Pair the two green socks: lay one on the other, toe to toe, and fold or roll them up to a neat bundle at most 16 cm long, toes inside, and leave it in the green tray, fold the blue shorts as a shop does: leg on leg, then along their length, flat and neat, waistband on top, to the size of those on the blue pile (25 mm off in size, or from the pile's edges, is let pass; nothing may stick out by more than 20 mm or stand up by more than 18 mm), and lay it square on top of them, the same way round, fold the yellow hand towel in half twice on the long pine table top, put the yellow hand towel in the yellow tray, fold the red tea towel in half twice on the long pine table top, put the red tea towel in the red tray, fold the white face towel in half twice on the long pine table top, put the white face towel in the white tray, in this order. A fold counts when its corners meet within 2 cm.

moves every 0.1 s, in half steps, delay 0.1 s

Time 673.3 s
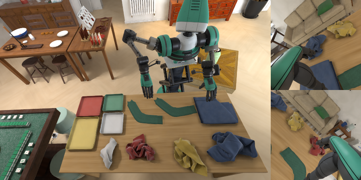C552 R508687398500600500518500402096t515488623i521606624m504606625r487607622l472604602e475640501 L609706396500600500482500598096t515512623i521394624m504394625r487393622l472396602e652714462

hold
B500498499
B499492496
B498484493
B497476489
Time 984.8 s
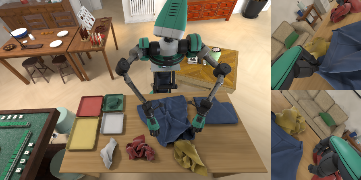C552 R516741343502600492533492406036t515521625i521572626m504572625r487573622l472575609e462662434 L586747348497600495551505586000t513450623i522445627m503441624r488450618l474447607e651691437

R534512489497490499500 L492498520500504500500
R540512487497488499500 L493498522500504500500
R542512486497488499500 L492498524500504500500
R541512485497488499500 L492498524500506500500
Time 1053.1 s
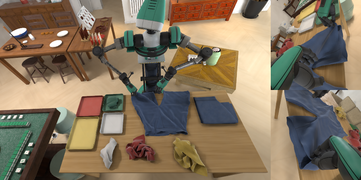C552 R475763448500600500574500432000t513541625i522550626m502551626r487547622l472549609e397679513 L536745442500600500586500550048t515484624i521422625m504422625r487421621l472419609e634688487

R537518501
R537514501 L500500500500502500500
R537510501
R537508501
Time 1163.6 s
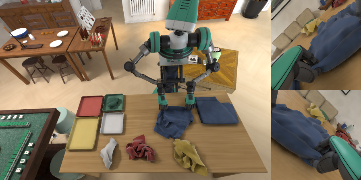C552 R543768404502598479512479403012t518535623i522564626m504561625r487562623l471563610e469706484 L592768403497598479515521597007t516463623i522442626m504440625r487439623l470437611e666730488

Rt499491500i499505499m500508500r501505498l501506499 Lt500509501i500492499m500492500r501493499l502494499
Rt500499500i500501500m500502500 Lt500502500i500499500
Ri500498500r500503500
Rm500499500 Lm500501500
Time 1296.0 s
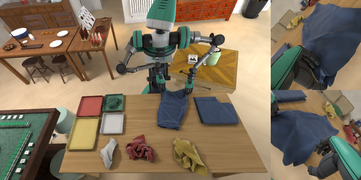C552 R542751457499600500524500403044t515517624i521576625m504576626r488577621l472579609e451702473 L602772452497600492536508593053t508507624i521439624m504439624r488434621l472432609e670681522

hold
Lr500499501
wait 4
Lt503501500
Lt506482503
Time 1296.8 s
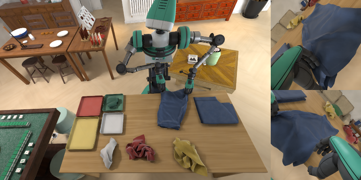C552 R542751457499600500524500403044t515517624i521576625m504576626r488577621l472579609e451702473 L602772452497600492536508593057t507512622i521441624m504439624r488435622l472432609e670681522

hold
hold
Lt502489500
Lt501491499
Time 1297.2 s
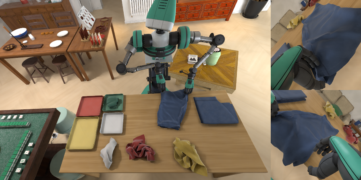C552 R542751457499600500524500403044t515517624i521576625m504576626r488577621l472579609e451702473 L602772452497600492536508593042t513495625i521439624m504437624r487433622l472432609e670681522

hold
hold
hold
hold
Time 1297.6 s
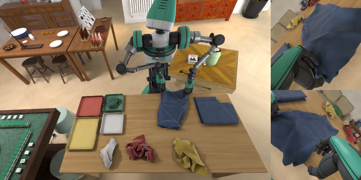C552 R542751457499600500524500403044t515517624i521576625m504576626r488577621l472579609e451702473 L602772452497600492536508593034t514487624i521439624m504437624r487433622l472432609e670681522

hold
hold
R503500497500496500500t500503500i500498500m500497500r500498500l500495500 L503506501t501494500i500487501m500488501r500492499l500492500
R506502493500492500500t500508500i500492500m500491500r500492500l500490500 L502502499t501499500i500478501m501480501r500487499l500487500
R512504487500488500500t500512500i500489500m500487500r500488500l500487500 L503494497504500499500i500475500m501478500r500484499
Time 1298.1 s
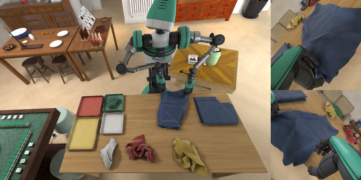C552 R543751457499600500525500403043t515517624i521576625m504576626r488577621l472578609e451702473 L602772452497600493536508593035t514486624i521438624m504435624r487432622l472431609e670681522

R517506483500482500500t500511500i500489500m500487500r500488500l500487500 L502482493506500498500i500479499m501483500r501487499l500493500
R527506481502476499500t500510500i500489500r500488500 L499474492506500498500i500488499m500490499r500497500
R534508483501470497500t500509500i500495500m500494499r500495500e508486488 L497472493506500498500i500502500m500502500r500502500
R543508484499466498500t500503500i500495500m500496500r500495500l501497500 L498474494504502499500t501493500i500505501m499502501r500505501
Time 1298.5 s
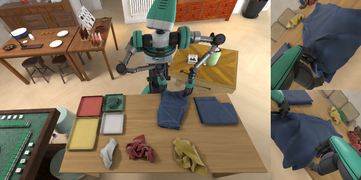C552 R546752453499600501537501407018t515530624i521563625m504561626r488563621l472563609e451701472 L603769451499600496536504593058t514485624i521411624m505413624r488415621l472418610e670678521

R549508484499466498500t500504500i500496500 L498476494504506499500t501484499i500511501m500505501
R555508486500466500500t500506498i500496499m500498499 L498478494504508499500t502475495i500513500m500506500
R557508487500466500500t500502500i500498500m500499500 L498480494502508499500t500506500i500504500m500505500
R556510490499466498500 L497482493502508499500
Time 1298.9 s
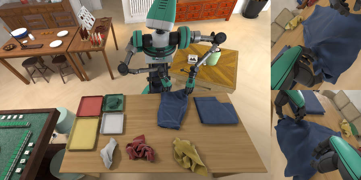C552 R556754450499600500559501419007t515536624i521558625m504557625r488558621l473560609e456699468 L602764450500600499539501592038t516472623i521421625m504417625r488420622l472418610e670675520

R554512490499470498500e536492482 L497484493502506499500
R550514492499474498500 L498486494502504499500
R547516495499476498500 L500486494
R544520497500478500500 L498488490
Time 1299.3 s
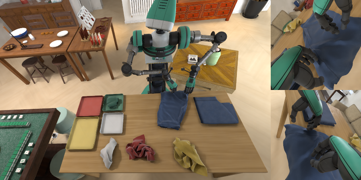C552 R568757448499600500576501435006t515536624i521557625m504557626r488558621l473560609e465698465 L602760449500600500543500590049t515485624i521421625m504420625r488420622l472418610e670674520

R541522495500480500500 L498490488
R537526495499482498500 L498492488
R531528497499484498500 L498492488
R521526499500490500500 L496494489
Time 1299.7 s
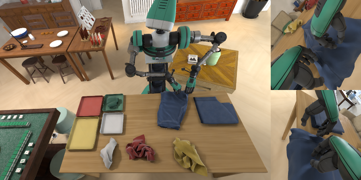C552 R577762447499600500585501447006t515536624i521557625m504557626r488558621l473560609e472699463 L601758446500600500543500590050t515485624i521421625m504420625r488420622l472418610e670675520

R511524500500496500500 L497494491
R504522500 L498496494
R500520500 L498496494
R500518500 L498496494
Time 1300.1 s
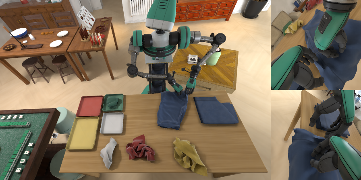C552 R580767447499600500587501451006t515536624i521557625m504557626r488558621l473560609e476701463 L601757444500600500543500590050t515485624i521421625m504420625r488420622l472418610e670678520

R500518500
R500516500e502502499 L499498498
R500512500 L497498499
R500508500m500501500
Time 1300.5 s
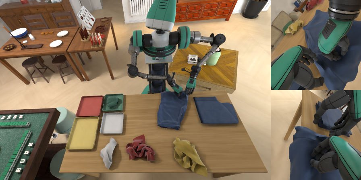C552 R580771446500600500587500451006t515536624i521557625m504557626r488558621l473560609e476702464 L601756444500600500543500590050t515485624i521421625m504420625r488420622l472418610e670679520

hold
R498508501
Ri500501500
Rt500501500
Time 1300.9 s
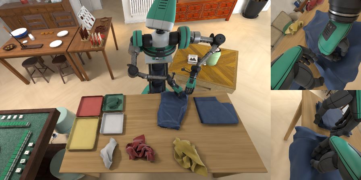C552 R581771446500600500587500451006t515536624i521556625m504557625r488558621l473560609e477702463 L600756444500600500543500590050t515485624i521421625m504420625r488420622l472418610e670680520

hold
Ri500502501m500502501
hold
L501498497
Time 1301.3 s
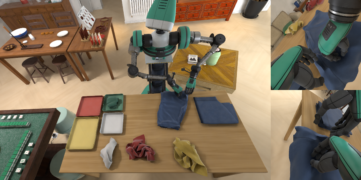C552 R580771446500600500587500451006t515536625i521557625m504557625r488558621l473560609e477702463 L600756444500600500543500590050t515485624i521421625m504420625r488420622l472418610e670680520

L499496496
Rm500502501 L498492494
L495490493
L495486491
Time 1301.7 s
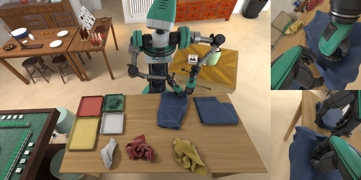C552 R580771446500600500587500451006t515536625i521557625m504557625r488558621l473560609e477702463 L600755443500600500543500590050t515485624i521421625m504420625r488420622l472418610e670680520

L494484489
L493482488
L493484488501502502500
Rt500501499m500503501 L495484487
